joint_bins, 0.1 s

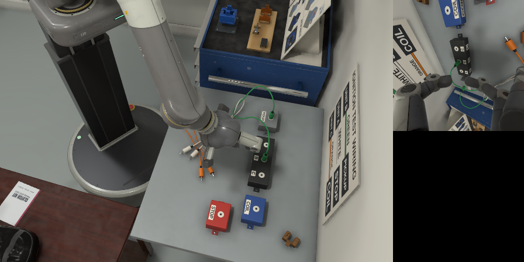R joints -3 47 -4 98 -101 -43 -72, 704 149 145, 27 52 -81, -81 -33 -48, 25, tips 0 -25 158, 30 124 157, 0 23 160, -30 125 157. Torso joints 906. Base. Camera 1028 -248 976, -45 32 -83, 61 79 -2

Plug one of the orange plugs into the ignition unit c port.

122 119 129 141 126 156 100 42 128 128 128 128 128 127 128 128 128 128 128 128 128 128 128 128
